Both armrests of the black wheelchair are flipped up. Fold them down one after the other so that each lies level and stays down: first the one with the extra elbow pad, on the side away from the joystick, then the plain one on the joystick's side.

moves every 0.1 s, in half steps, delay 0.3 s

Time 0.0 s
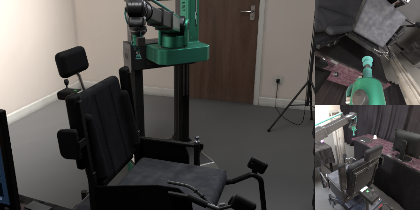C518 R481577635500600500591500541040e486534659

hold
R488504499
R470508495
R448516491
R433520488499500498500
R421526488
R407528486498500496500
R397532485
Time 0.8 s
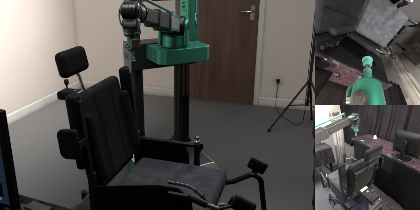C518 R474580634500600500591500541040e481535658

R394532484498500496500
R394534484498500496500
R394534484498500496500
R395534485498500496500
R395536485
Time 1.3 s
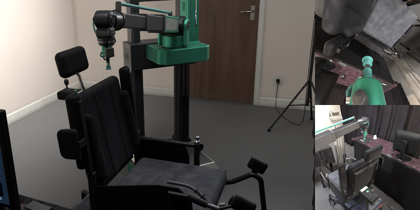C518 R446588630504600498591497541040e452544654

R399542484501500497500
R400546483500500496500
R410552484
R427560487
R451562488497500499500
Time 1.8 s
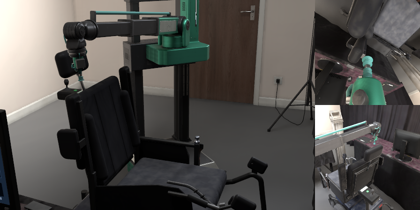C518 R419598625507600498591494541040e427553649

R469564489
R483556493500500500500
R494544497
R499528498
hold
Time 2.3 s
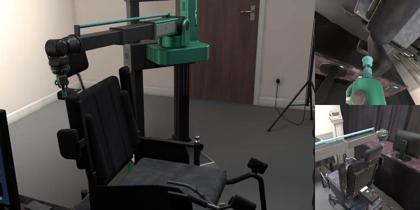C518 R407614622508600497591494541040e415567646

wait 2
R500500500
R504500498
R515498494
R528494489
R541490483
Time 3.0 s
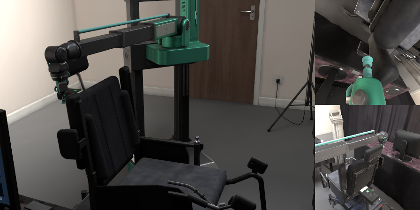C518 R407618622508600497591494541040e415570646

R554486478
R573486471
R587488463
R598492459
R604498456
